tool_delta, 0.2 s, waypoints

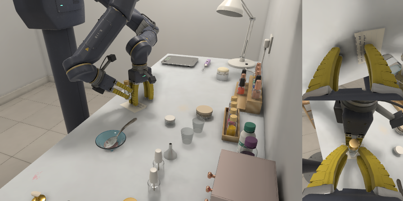R -118 403 845, 58 64 50, 66 0 -75, 25. L -57 473 898, 0 100 0, -76 0 -65, 67. Camera 481, -1 47 88, 100 3 0

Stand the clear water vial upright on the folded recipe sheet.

R476500527499500501489 L500500502500500500499
